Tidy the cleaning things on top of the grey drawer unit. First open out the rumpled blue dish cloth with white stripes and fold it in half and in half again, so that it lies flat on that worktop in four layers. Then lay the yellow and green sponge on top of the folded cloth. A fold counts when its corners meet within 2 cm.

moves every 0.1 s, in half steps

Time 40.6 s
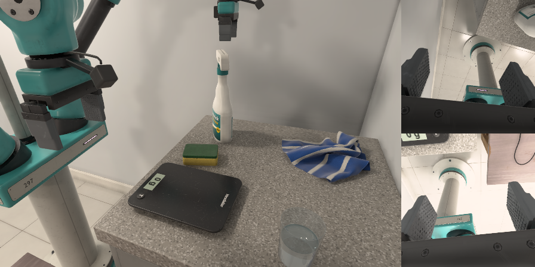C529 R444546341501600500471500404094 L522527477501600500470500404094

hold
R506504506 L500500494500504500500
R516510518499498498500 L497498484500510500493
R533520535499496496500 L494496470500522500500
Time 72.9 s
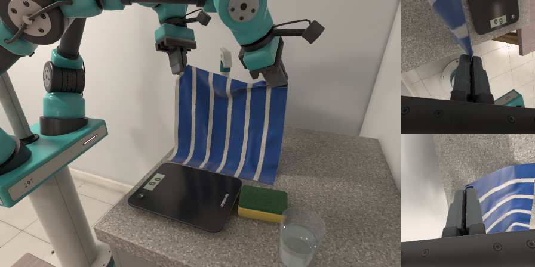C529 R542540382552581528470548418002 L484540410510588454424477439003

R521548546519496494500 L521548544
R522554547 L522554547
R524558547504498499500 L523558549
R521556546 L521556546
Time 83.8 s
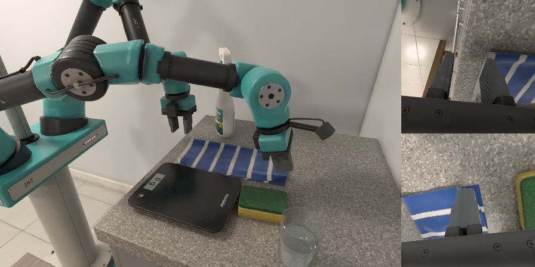C529 R545586365531595497461510409000 L480588422505600498592495462036

hold
hold
R499502496498494501500
R499506490496486499500
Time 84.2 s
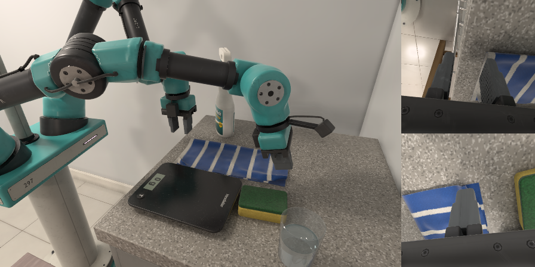C529 R544585365531595497462509408000 L480588422505600498592495462036

R497512484493480498500
R496516480491476499500
R495518478491472497500
R493516479491472497500
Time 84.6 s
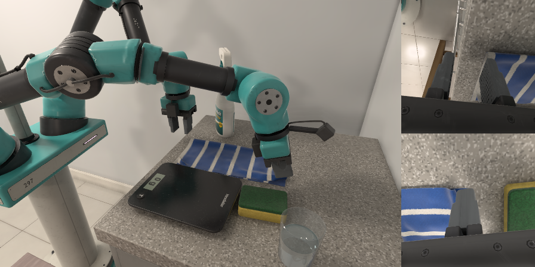C529 R544589361533594497479504402000 L480588422505600498592495462036

R494512483493478498500
R496508489496486499500
R498506494497492499500
hold
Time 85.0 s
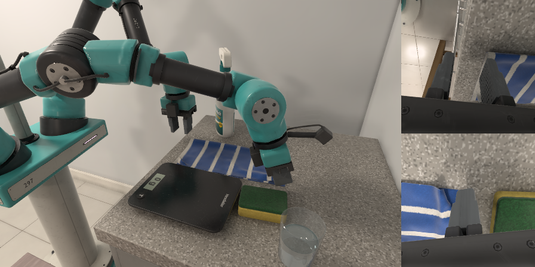C529 R543590358534594497491500400000 L480588422505600498592495462036

hold
hold
R506502504
R513506508
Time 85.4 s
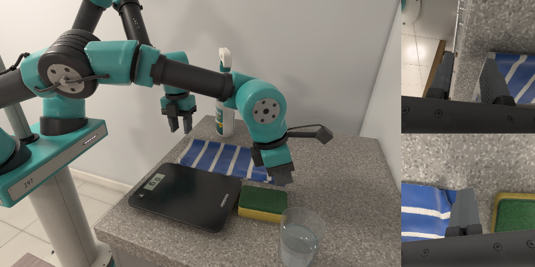C529 R543591358535594497491500400000 L480588422505600498592495462036

R517508513
R520508516
R515506520
R509504520
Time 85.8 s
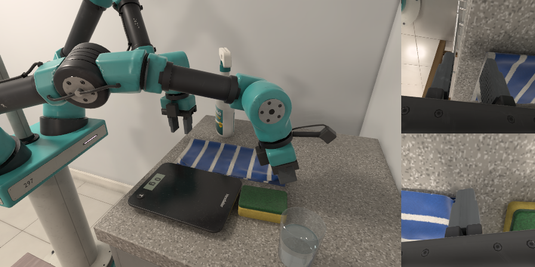C529 R547592362534594497491500400000 L480588422505600498592495462036

R506498519
R506500519
R505500522
R504498520
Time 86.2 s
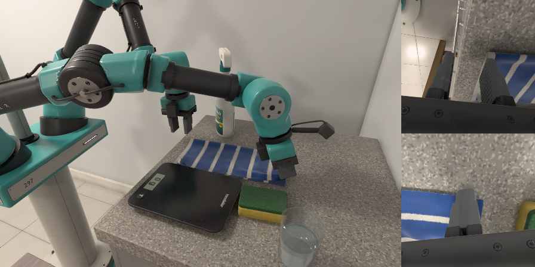C529 R548592366534594497491500400000 L480588422505600498592495462036

R503490514
R500482506
R495474497
R491474491
